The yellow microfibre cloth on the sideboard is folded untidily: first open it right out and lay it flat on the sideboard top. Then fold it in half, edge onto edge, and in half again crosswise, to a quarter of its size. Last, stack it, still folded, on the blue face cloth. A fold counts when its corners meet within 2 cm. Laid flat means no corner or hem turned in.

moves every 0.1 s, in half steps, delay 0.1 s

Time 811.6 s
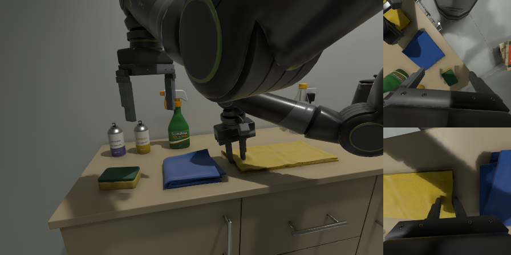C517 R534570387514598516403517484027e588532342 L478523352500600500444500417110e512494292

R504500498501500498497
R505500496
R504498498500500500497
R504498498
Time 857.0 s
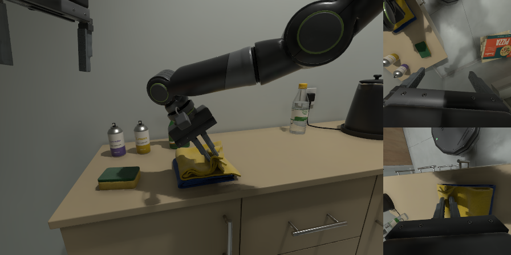C517 R512556365550586509415550487011e553489336 L443498332485599496462491408110e494470280

hold
hold
R501498498
hold
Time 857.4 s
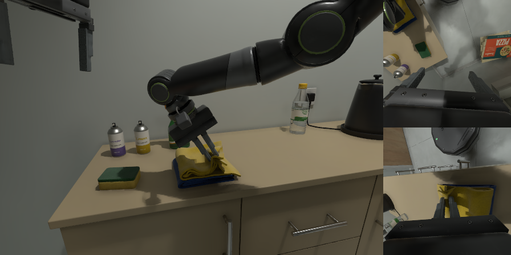C517 R512556365549587509414550487010e553489336 L443498332485599496462491408110e494470280

hold
hold
hold
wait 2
R506496499
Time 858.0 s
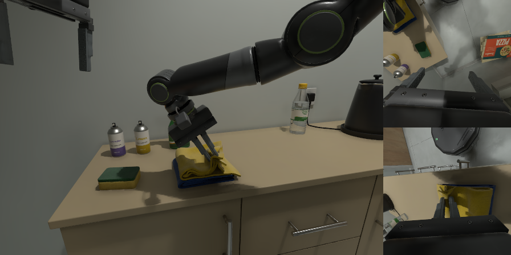C517 R512556365549587509414550487010e553489336 L443497332485599496462491408110e494470280

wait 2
R504498498
hold
R507502498501500496500
R513508499501500491500
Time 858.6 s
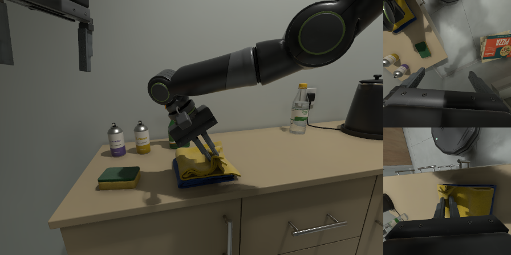C517 R513556365550586509415550487010e552489337 L443498332485599496462491408110e494470280

R517512500503500490500
R519514501503500490500
R516512502500500493500
R511512498500500497500
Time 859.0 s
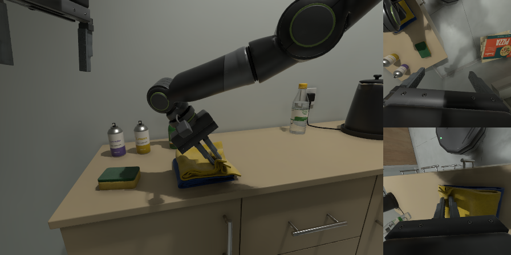C517 R515560365556582510419557487010e548484339 L443498332485599496462491408110e494470280

R507510498500500503500
R504506498501500506500
R504506495498500513500
R502504497496500522500
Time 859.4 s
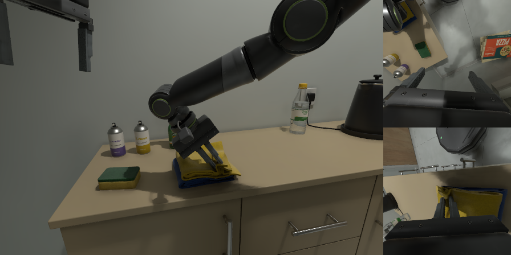C517 R515563365554583510418555487010e551487338 L443498332485599496462491408110e494470280

R505504496494500528500
R504502498494500532500
R504502498494500535500
R502504497493498537500
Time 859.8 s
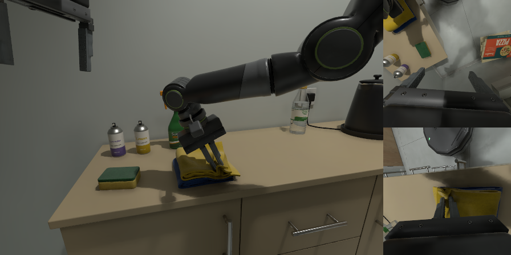C517 R515563365535594506407535486009e565499333 L443497332485599496462491408110e494470280

R502504497494498535500
R501504498495500534500
R501502498494500528500
R501502498497500515500
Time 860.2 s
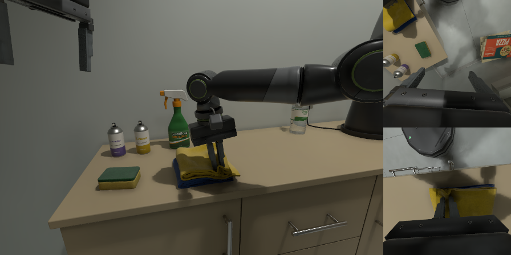C517 R516564365510600502402510484009e577506331 L443497332485599496462491408110e494470280

hold
hold
hold
R507500498499500502537
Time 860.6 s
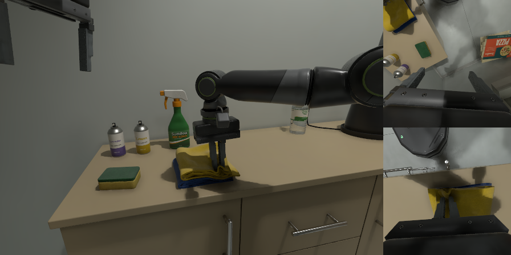C517 R516564365506600501401506484009e578506331 L443498332485599496462491408110e494470280

R513500499
R517500500
R520502500
R517502500
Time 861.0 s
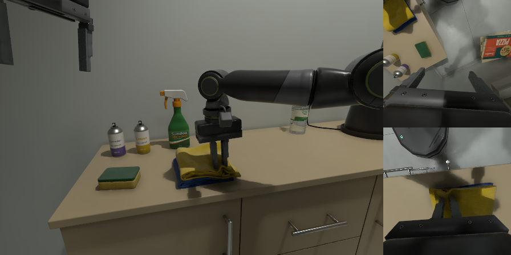C517 R518564366505600501401505484029e580507330 L443498332485599496462491408110e494470280

R514500501
hold
R504500498501500498500
hold
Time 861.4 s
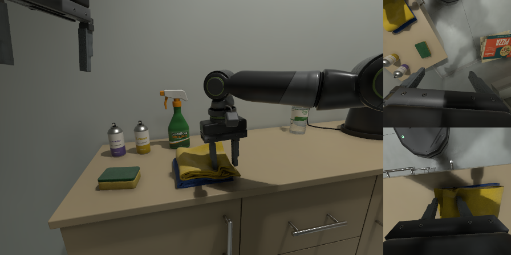C517 R520564366505600501401505484046e582508330 L443498332485599496462491408110e494470280

hold
hold
R501494498
R501488498
R498482499
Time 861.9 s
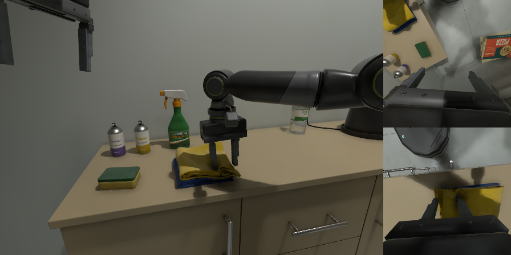C517 R520563366506600501401506484046e582508330 L443498332485599496462491408110e494470280

R497478498
R495476496
R497476498
hold
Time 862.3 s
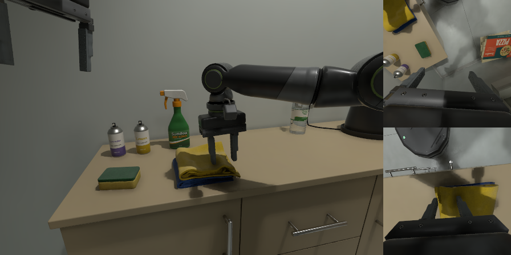C517 R519559366506600501401506484046e581507330 L443498332485599496462491408110e494470280

R501494498
hold
hold
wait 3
R498500499
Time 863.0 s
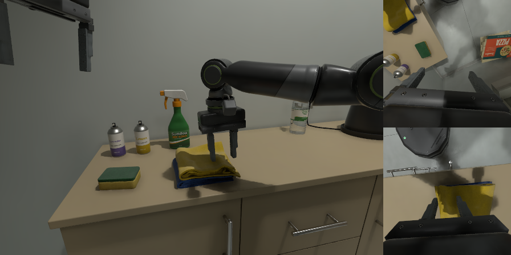C517 R519558366506600501401506484046e580507330 L443498332485599496462491408110e494470280

hold
hold
hold
R499510494499500504488
R499522492500500507500
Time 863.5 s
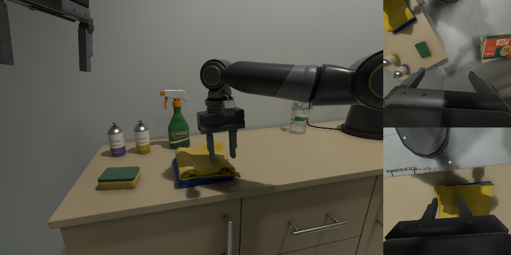C517 R518558366505600501401505484046e581507330 L443498332485599496462491408110e494470280

R499526492500500507500
R500524493498500506500
R501518496
R501512498
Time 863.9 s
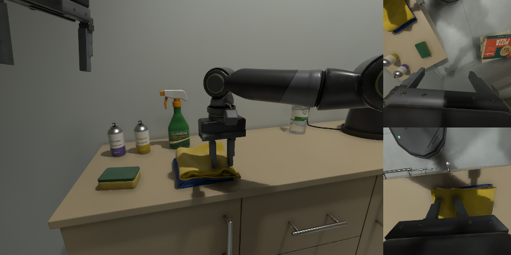C517 R518564365501600500401501484034e582508329 L443497332485599496462491408110e494470280

R501508498502500501500
hold
hold
R501502498
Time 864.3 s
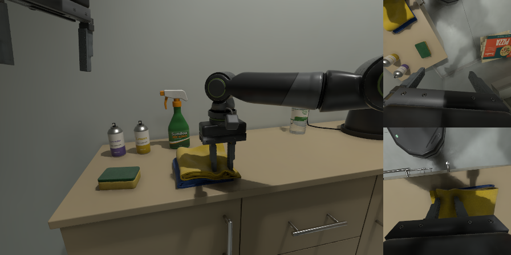C517 R518565365500600500401500484034e582508329 L443498332485599496462491408110e494470280

hold
hold
R501504498498500506497
R500504497498500513500
R498502496497500510500
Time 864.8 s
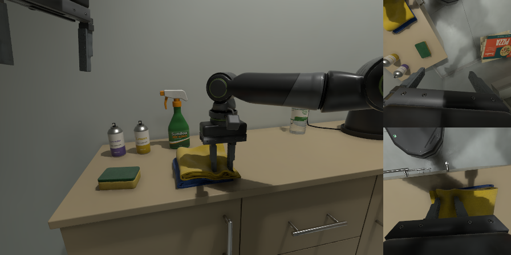C517 R518565365495600500401495484034e584509328 L443498332485599496462491408110e494470280

R498502496
R492502497500500500497
R491502496
R491500496500500500497
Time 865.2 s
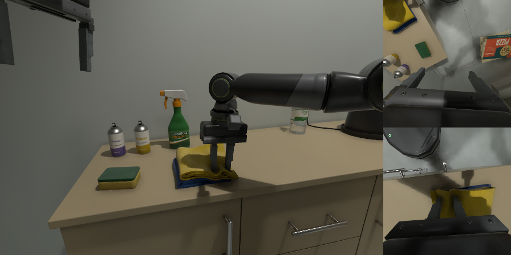C517 R516566364494600499401494484028e584509329 L443498332485599496462491408110e494470280

R494500495
R495500496500500500497
R497502498
R498502496500500500497
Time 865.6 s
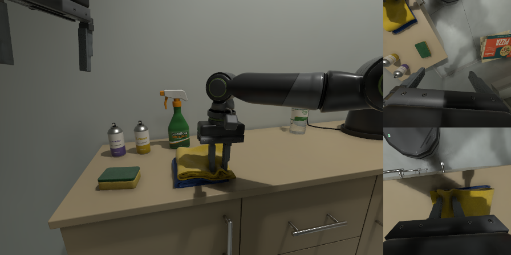C517 R515565364494600499401494484024e583508329 L443497332485599496462491408110e494470280

R500500497
R501500498499500502497
hold
R501502498500500500497
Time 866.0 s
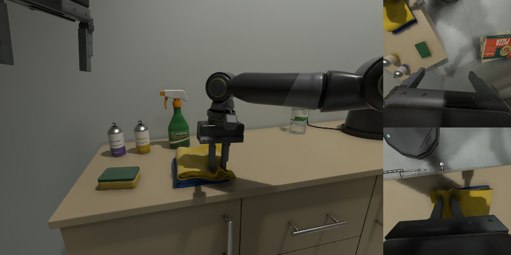C517 R515565364493600499401493485020e583508329 L443498332485599496462491408110e494470280

hold
R501502498500500500497
R501498498502498494500
R501492498502498487497
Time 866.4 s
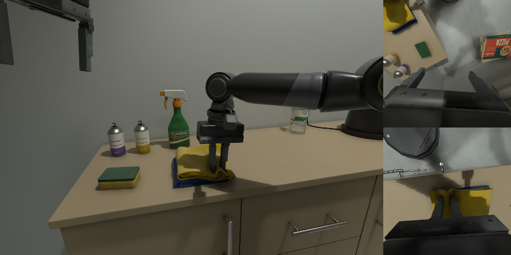C517 R515565364495600499401495484017e582508329 L443497332485599496462491408110e494470280

R500484497504500481500
R498480499505500476500
R496476499504500474497
R496476499506500472500
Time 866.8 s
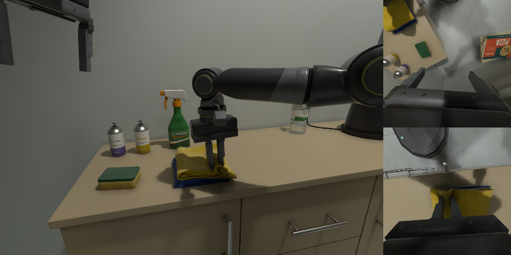C517 R514561364512599502402512484014e574504330 L443498332485599496462491408110e494470280

R496482499504500481500
R500492497501500491500
R504496498500500497497
R501498498500500500500
